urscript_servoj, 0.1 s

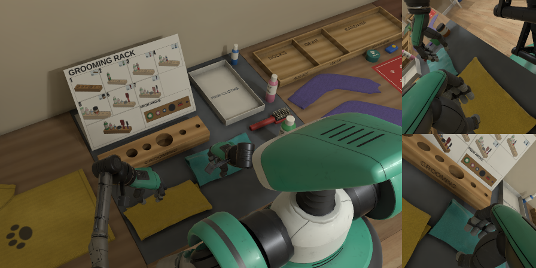R joints 30 30 -56 121 4 -92 65, 421 -56 89, 3 0 -100, 100 -8 3, 38, tips 15 20 124, 21 73 125, 4 73 125, -13 74 122, -28 76 109. L joints 38 49 -40 96 92 -84 -72, 423 188 97, 0 1 -100, 21 98 1, 27, tips 15 -27 124, 21 -68 125, 4 -69 125, -13 -69 122, -28 -71 109. Torso joints 312. Base. Camera -240 456 1272, 53 -35 -77, -53 -85 3
servoj([0.5267, 0.5238, -0.9764, 2.1097, 0.0759, -1.6047, 1.1259]) # right
rq_move(155) # right
set_thumb([0.015, 0.020, 0.124]) # right
set_index([0.021, 0.073, 0.125]) # right
set_middle([0.004, 0.073, 0.125]) # right
set_ring([-0.013, 0.074, 0.122]) # right
set_little([-0.028, 0.076, 0.109]) # right
servoj([0.6666, 0.8515, -0.6981, 1.6772, 1.6062, -1.4682, -1.2615]) # left
rq_move(184) # left
set_thumb([0.015, -0.027, 0.124]) # left
set_index([0.021, -0.068, 0.125]) # left
set_middle([0.004, -0.069, 0.125]) # left
set_ring([-0.013, -0.069, 0.122]) # left
set_little([-0.028, -0.071, 0.109]) # left
set_torso([0.312])
set_base([0.000, 0.000, 0.0000])

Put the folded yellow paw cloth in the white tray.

servoj([0.5192, 0.4680, -1.0172, 2.1032, 0.0092, -1.6520, 1.1670]) # right
rq_move(157) # right
set_thumb([0.015, 0.021, 0.124]) # right
set_index([0.021, 0.072, 0.125]) # right
set_little([-0.028, 0.077, 0.109]) # right
servoj([0.6832, 0.8520, -0.7142, 1.6446, 1.6374, -1.5606, -1.4213]) # left
rq_move(186) # left
set_thumb([0.015, -0.026, 0.124]) # left
set_middle([0.004, -0.068, 0.125]) # left
set_little([-0.028, -0.070, 0.109]) # left
set_base([0.000, 0.000, -0.0002])
